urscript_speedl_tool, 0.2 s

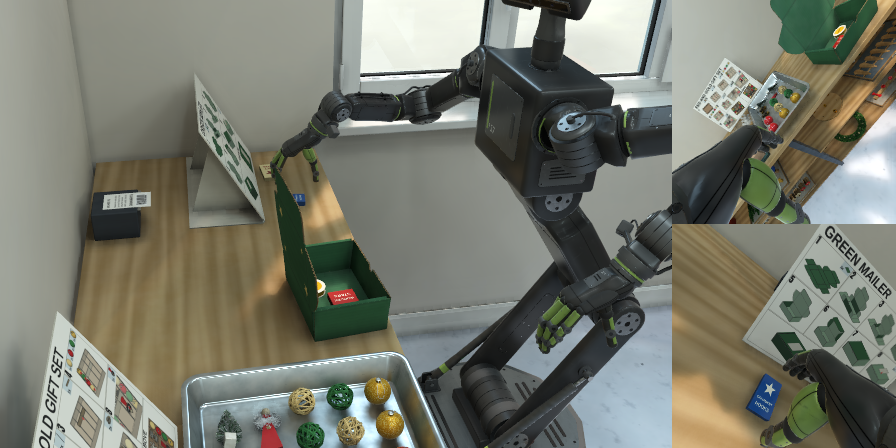R -84 919 1803, 0 100 0, -99 0 -11, 87, tips 15 -4 124, 21 98 125, 4 97 125, -13 98 122, -28 98 105. L 422 798 991, 0 98 -18, 100 0 0, 96, tips 15 12 123, 21 -106 124, 4 -106 125, -13 -107 121, -28 -104 102. Base. Camera 1791, 1 51 86, 100 -2 0

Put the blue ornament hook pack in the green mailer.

speedl(in_tool([0.004, 0.023, 0.038, 0.00, 0.00, 0.05]), a=5) # right
rq_move(26) # right
set_thumb([0.000, 0.000, 0.000]) # right
set_index([0.000, 0.000, 0.000]) # right
set_middle([0.000, 0.000, 0.000]) # right
set_ring([0.000, 0.000, 0.000]) # right
set_little([0.000, 0.000, 0.000]) # right
speedl(in_tool([0.000, 0.002, 0.000, 0.00, 0.00, 0.00]), a=5) # left
rq_move(1) # left
set_thumb([0.000, 0.000, 0.000]) # left
set_index([0.000, 0.000, 0.000]) # left
set_middle([0.000, 0.000, 0.000]) # left
set_ring([0.000, 0.000, 0.000]) # left
set_little([0.000, 0.000, 0.000]) # left
set_base([0.000, 0.000, 0.00])
